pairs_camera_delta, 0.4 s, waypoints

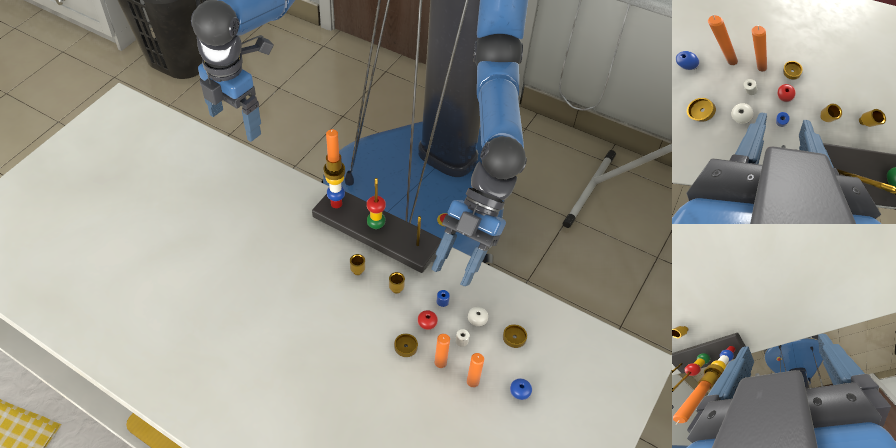R -193 -197 1463, 4 62 78, -74 -50 44, 94. L 211 86 1395, -37 91 20, -82 -42 39, 48. Camera 1217, -4 -62 -78

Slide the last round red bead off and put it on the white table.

R: position x=+0 y=+0 z=+0 | L: position x=+22 y=-83 z=+11
